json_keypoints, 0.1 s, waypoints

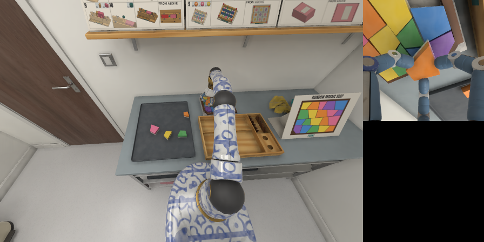R 696 -109 75, 0 0 -100, -54 84 0, 35, tips 0 -24 133, 21 14 132, -24 14 133. Base. Camera 14 146 745, 61 -4 -79, -6 -100 0
{"arm": {"points": [695.4, -108.6, 195.1, 710.7, -132.2, 75.2, 680.7, -85.6, 75.0], "thumb": [0.0, -24.0, 133.3], "index": [21.1, 14.3, 132.2], "middle": [-23.5, 14.3, 133.0]}, "base": [0.0, 0.0, 0.000]}

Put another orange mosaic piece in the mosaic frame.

{"arm": {"points": [696.4, -108.9, 195.0, 706.8, -125.6, 74.8, 684.9, -91.1, 75.1], "thumb": [0.0, -14.0, 128.2], "index": [11.5, 8.1, 126.8], "middle": [-12.0, 4.6, 125.0]}, "base": [0.0, -67.9, 0.000]}
